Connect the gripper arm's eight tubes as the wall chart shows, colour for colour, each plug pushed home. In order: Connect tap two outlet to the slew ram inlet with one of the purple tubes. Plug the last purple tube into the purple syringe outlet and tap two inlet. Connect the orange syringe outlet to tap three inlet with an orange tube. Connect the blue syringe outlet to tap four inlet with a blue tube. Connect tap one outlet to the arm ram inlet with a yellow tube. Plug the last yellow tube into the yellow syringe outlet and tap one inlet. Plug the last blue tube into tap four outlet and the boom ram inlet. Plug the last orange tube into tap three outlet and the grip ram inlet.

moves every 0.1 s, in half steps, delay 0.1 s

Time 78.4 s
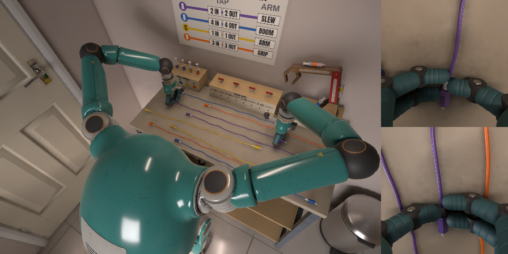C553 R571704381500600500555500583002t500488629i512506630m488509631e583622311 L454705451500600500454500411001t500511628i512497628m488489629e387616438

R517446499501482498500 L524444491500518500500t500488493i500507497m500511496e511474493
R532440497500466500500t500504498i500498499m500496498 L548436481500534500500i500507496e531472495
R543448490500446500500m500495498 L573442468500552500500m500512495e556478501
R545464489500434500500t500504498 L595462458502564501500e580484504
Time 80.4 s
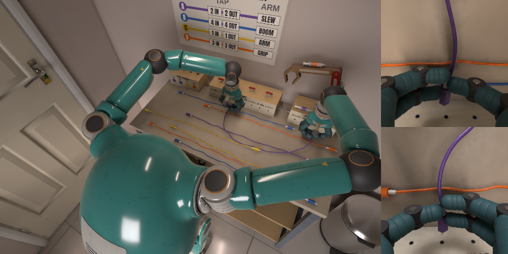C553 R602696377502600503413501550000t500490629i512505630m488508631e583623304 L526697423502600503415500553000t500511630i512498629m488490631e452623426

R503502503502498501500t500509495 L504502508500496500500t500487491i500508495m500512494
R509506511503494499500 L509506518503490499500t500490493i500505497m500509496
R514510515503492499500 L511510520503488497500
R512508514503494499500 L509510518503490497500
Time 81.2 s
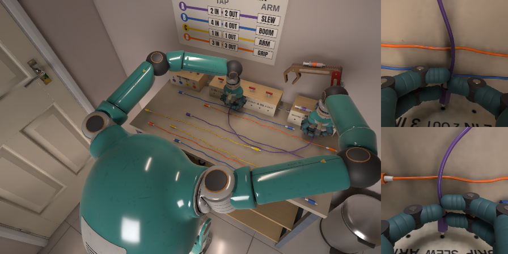C553 R605698381503600505411500545000t500490630i512504630m488508632e584625307 L529699429504600504411501545000t500511631i512498630m488490631e454626426

R506500508 L506500508
R505500510 L507500511t500489492i500506496m500510495
R505500510 L505500510t500487491i500508495m500511494
Rt500511493i500493496m500489494 Lt500485489i500509494m500513493
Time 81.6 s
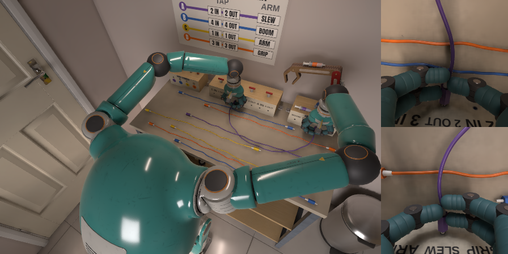C553 R606698383503600505411500545000t500490630i512504630m488508632e584625309 L530699430503600504411501545000t500511631i512497630m488491631e454626426

Rt500512492i500491495m500488493 Lt500484488i500510493m500514492
Rt500514490i500490494m500486492 L504500508t500482486i500512492m500515491
Rt500516489i500489493m500485491 Lt500481485i500513491m500517490
Rt500517487i500488491m500483489
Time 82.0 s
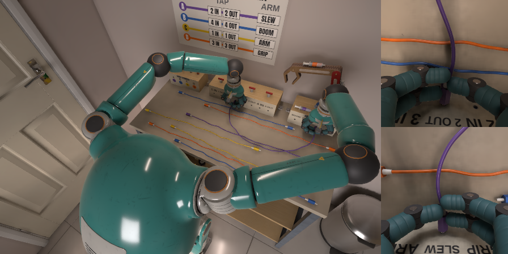C553 R606698383503600505411500545000t500490630i512504630m488508632e584625309 L530699430504600504411501545000t500511631i512498630m488491631e455627426

Rt500518486i500487491
L504500508
R505500510 L505502510
R508500513 L508502515
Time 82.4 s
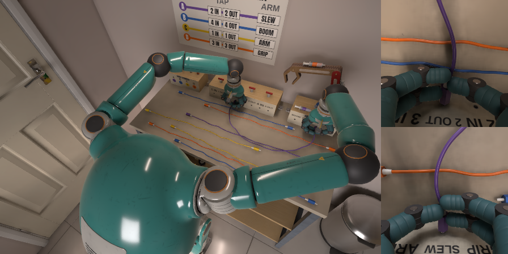C553 R606698383503600505411500545000t500490630i512503630m488508632e584625309 L530699430503600504411501545000t500511631i512498630m488491631e455627425

R509500518 L509500518
R509500519 L509500519
R509498518
hold
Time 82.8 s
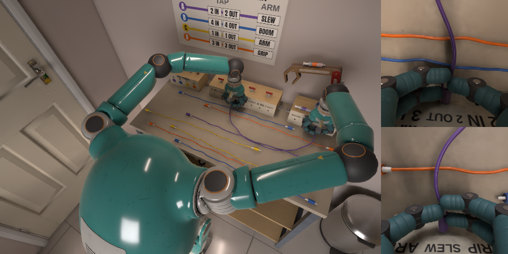C553 R607698384503600505411500545000t500491630i512503630m488508632e584626311 L531699431503600504411501545000t500511631i512499630m488491631e456627425

R501500504 L502500507
R500500500 L501500504
R498500499 L499502504
hold
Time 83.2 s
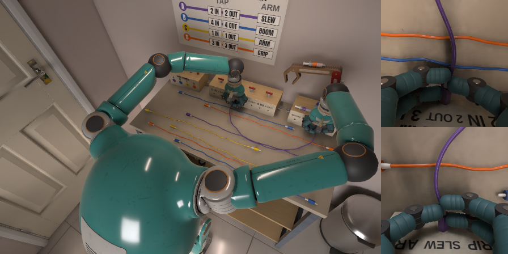C553 R607698384503600505411500545000t500491630i512503630m488508632e584625311 L531699431504600505411501545000t500511631i512499630m488491631e455627425

hold
Rt500516488i500489493m500484490 Li500512492m500516491
Rt500509492i500496496m500491493 Lt500488490i500504495m500509494
Rt500498497i500508499m500503497 Lt500500496i500491499m500498498
Rt500490501i500515501m500511499 Lt500508500i500487500m500491500
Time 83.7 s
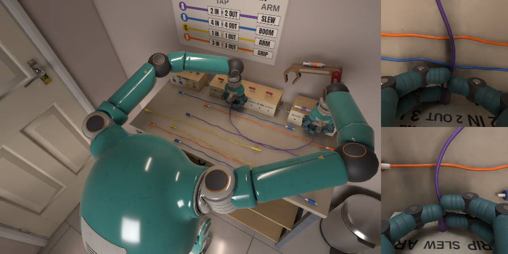C553 R607698384503600505411500545000t500490630i512504630m488508632e584625311 L530699431504600505411501545000t500511631i512497630m488491630e455627425

Rt500489501i500516501m500512499 L501500503t500510501i500483501m500490501
Rt500490501i500511501 Lt500511502m500490502
Rt500496500i500504501m500504501 Lt500504500i500493501m500496501
Rm500501500 Lm500499500
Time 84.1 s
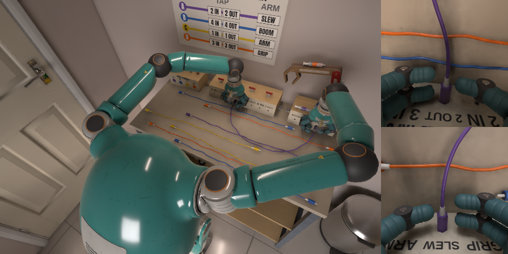C553 R607698384503600505411500545023t500479630i512519630m488519630e584625311 L531699432504600505411501545024t500521631i512481630m488481631e455627425

Rt500501500
Lt500499499
hold
R500498500 L500498500i500501500
R498496499 L499496497
R499492497 L499492497
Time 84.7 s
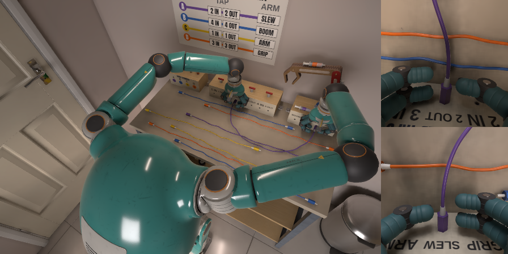C553 R607698384503600505411500545023t500480630i512519631m488519630e584625310 L531699431504600505411501545023t500521629i512481630m488481631e455627425

R497486495 L497486495
R495478490e497486489 L494476492e494476498
R491470481499504502500e496480480 L486470485500498500500
R483470459499518502500 L464470474500488500500
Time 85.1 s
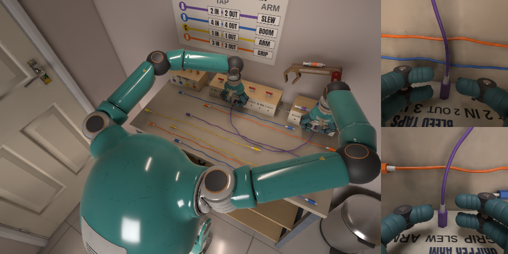C553 R606694383503600505411500545023t500480630i512519631m488519630e583624309 L530695430504600505411501545023t500521629i512481630m488481631e454625425

R479476441499534502500 L442476465498472499500
R482486436501552504500 L421484471496454499500
R486496443501564504500 L411492483496442499500
R490502453498570506500 L411500497496434501500e427470525
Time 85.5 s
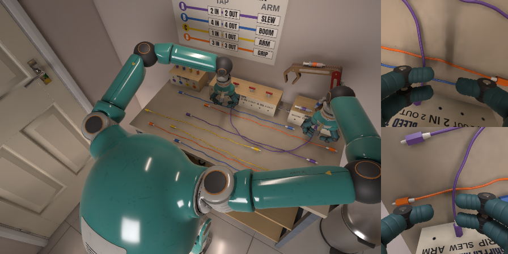C553 R602690370503600505428498570023t500480630i512519631m488519630e583621297 L516690424504600505402503521023t500521629i512481630m488481631e444616430

R494506460498570506500 L416506507496432501500e434470517
R497508463499570504500 L419510512496432501500
R499508464499572504500 L419508510496432501500
R498508466499572504500 L419508510496432501500
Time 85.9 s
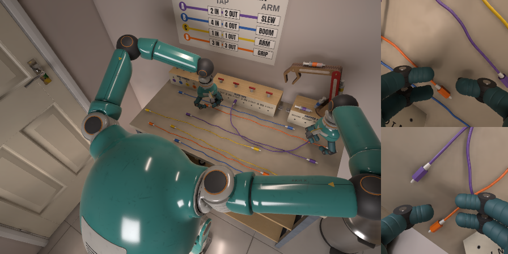C553 R601691362502600503473498596023t500480630i512519631m488519630e581622289 L498692425502600503404503472023t500521629i512481630m488481631e429610434

R497508468499572504500 L421508513496434501500e432486508
R496508467497570501500 L421510513496434501500e432484504
R497508468497568501500 L424508510497434501500
R498506472499558502500 L435506507497444501500
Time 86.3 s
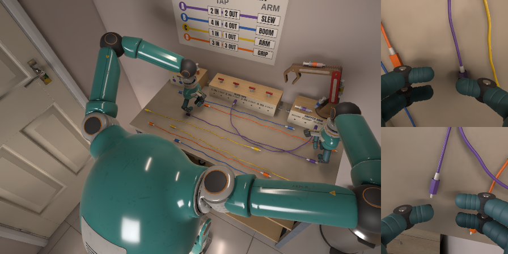C553 R600693355501600501526499597023t500480630i512519631m488519630e580623283 L481694427501600501429501429023t500521629i512481630m488481631e413607436

R498506479499546502500 L450506507497458501500
R498504487499530502500 L467504506499472502500
R499502491499518502500 L480502504499484502500
L491500501499492502500
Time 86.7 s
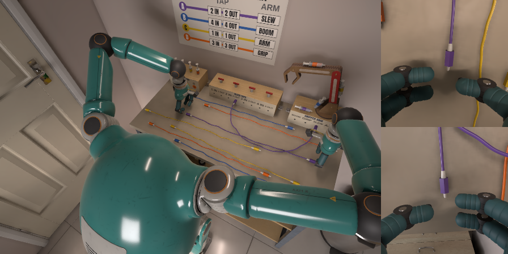C553 R600694350500600501553500585023t500480630i512519631m488519630e579623279 L471695429500600500452500412023t500521629i512481630m488481631e403606436

L498500499
L500500500500500500500
hold
R497504503 L505506497
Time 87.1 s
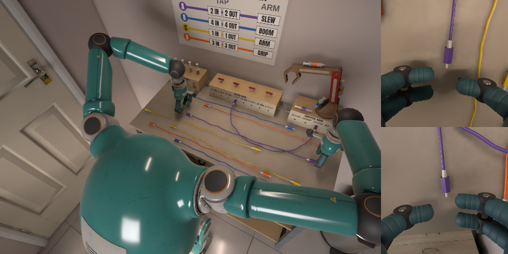C553 R600694350499600500555500584023t500480630i512519631m488519630e579623279 L470695429500600500454500411023t500521629i512481630m488481631e402606436

R484524518 L523524488
R472544529 L538542478
R473546525 L536544480
R481538515 L523536486e537510501
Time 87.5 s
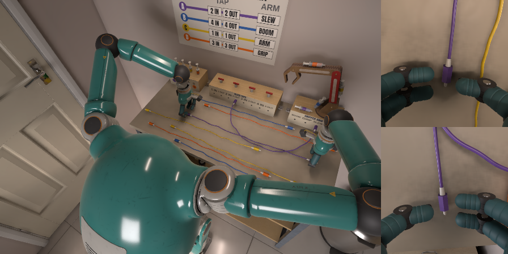C553 R596700354499600500555500584022t500480630i512519631m488519630e580623282 L475701426500600500454500411023t500521629i512481630m488481631e408608437

R490526505501500498500 L510526495
R496516501 L503516499
L500508500
hold
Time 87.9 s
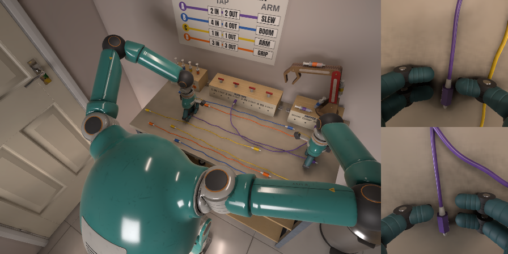C553 R594705355500600500555500584022t500480630i512519631m488519630e581624284 L477706425500600500454500411023t500521629i512481630m488481631e414610438

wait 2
Rt500501500i500499500 Lm500501500
Rt500505500i500494500m500495501 Lt500495500i500505500m500505500
hold
Rt500504500i500494500m500495500 Lm500505500
Rt500503500i500494500m500494500 Lt500497500i500505500m500505500
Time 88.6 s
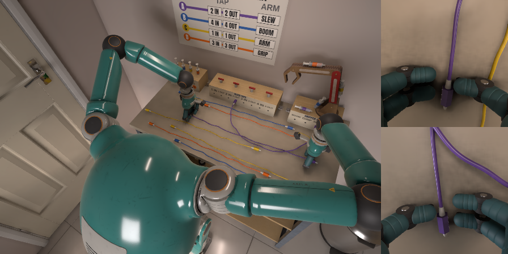C553 R594705355500600500555500584016t500483630i512515631m488516631e581624284 L477706425500600500454500411016t500517629i512484630m488484630e414611438

Rt500503500i500494500m500494500 Lt500497500i500505500m500505500
Rt500503500i500494500m500495500 Lt500497500i500505500m500505500
Rt500504500i500494500m500494500 Lt500499500i500505500m500500501
Rt500502498i500498498m500497498 Lt500502500i500505500m500499500
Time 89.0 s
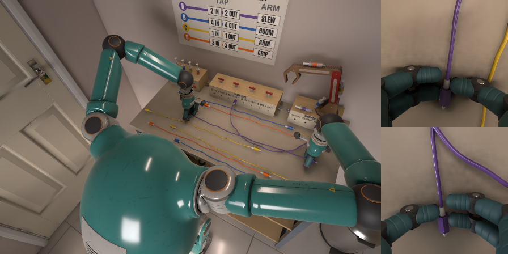C553 R594705355500600500555500584006t500486630i512509631m488511631e581624284 L477706424500600500454500411009t500514629i512490630m488488631e414611438

Rt500507494i500495495m500493495 Li500505500
Rt500515490i500489493m500486492 Lt500496498i500502499m500504498
Rt500513493i500490495m500488494 Lt500488494i500506496m500510496
Rt500509495i500493497m500490495 Lt500482489i500510492m500515492
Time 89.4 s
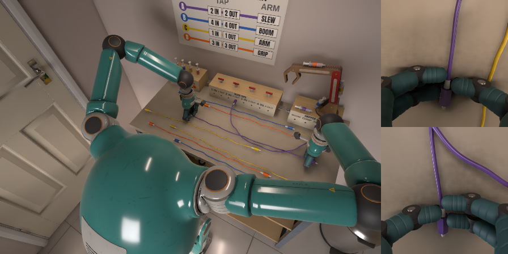C553 R594705355500600500555500584000t500489628i512505629m488509630e581624284 L477706425500600500454500411007t500515629i512495630m488488630e414611438

R500494500t500507497i500495498m500492497 L500494500i500510493
R500484500t500504498i500497499m500494498 L500482500t500490494i500507496m500511494
R491466508500490500500t500502499i500498499m500496498 L496468507500508500500t500493497i500505498m500509496
R476448522498478499500t500503499i500498499e499484510 L488458519500518500500
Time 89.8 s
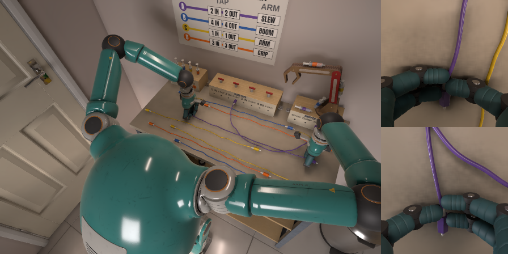C553 R594703355500600500555500584000t500489629i512505630m488509631e581624284 L478704424500600500454500411000t500510627i512496629m488490630e413610438

R453446544499464497500m500495498 L477454533501530498500t500492496i500506497m500510496
R429458566499454497500 L470458543501542498500t500491495m500511495
R410476579498450499500 L464470549500550500500i500507496
R404486585499450497500e506484590 L465482552502554501500t500489494i500508495m500512494
